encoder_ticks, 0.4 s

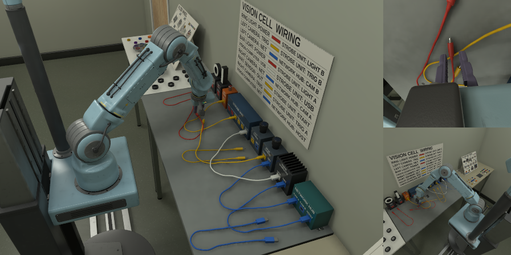R joints -17 48 17 98 -6 33 -77, 525 313 41, -3 26 -96, 100 9 0, 21. Torso joints 512. Base. Camera 164 -847 863, 22 76 -61, 96 -29 -1
1849,2599,2246,3168,1981,2425,1167,21,512,0,0,2048

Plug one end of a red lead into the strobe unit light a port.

1822,2608,2226,3160,1994,2407,1211,18,512,0,0,2048
